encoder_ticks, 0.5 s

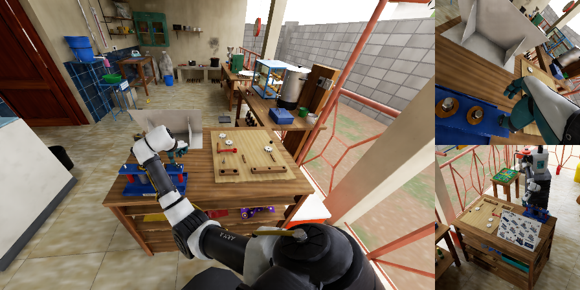R joints 42 -9 86 -36 -98 39, 584 -245 949, 0 0 -100, 66 -75 0, 45, tips 14 15 124, 24 75 125, 6 75 125, -10 40 66, -21 39 60. Torso joints 319. Base. Head -40 36. Camera 86 -58 1432, 59 -52 -62, -64 -76 4
2528,1944,3023,1635,934,2493,45,14,15,124,24,75,125,6,75,125,-10,40,66,-21,39,60,319,0,0,2048,1592,2452

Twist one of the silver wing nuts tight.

2509,1977,3055,1617,886,2557,40,16,21,124,24,75,125,6,75,125,-10,40,66,-21,39,60,319,0,0,2048,1592,2452
